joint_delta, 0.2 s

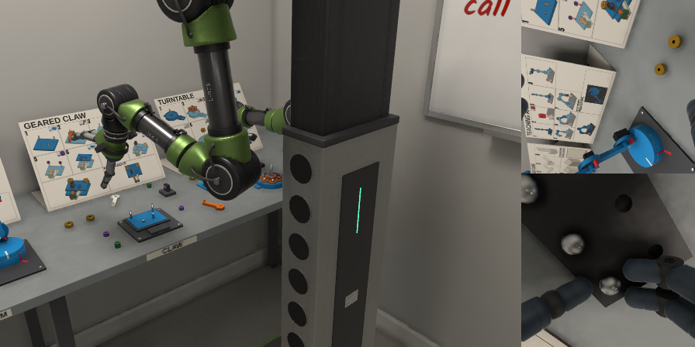R joints -1 13 71 -27 -52 -136, 600 -249 13, 0 0 -100, -84 54 0, 22, tips 0 -20 129, 12 19 131, -12 19 130. L joints 19 -16 133 1 -100 -4, 464 341 232, 80 21 -56, -54 -14 -83, 126, tips 0 75 145, 12 -74 147, -12 -74 147. Torso joints 686. Base. Camera -733 751 692, 70 -59 -39, -65 -76 -1

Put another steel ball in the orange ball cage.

R500500500500500500495t500503500i500496500m500497500 B500500500
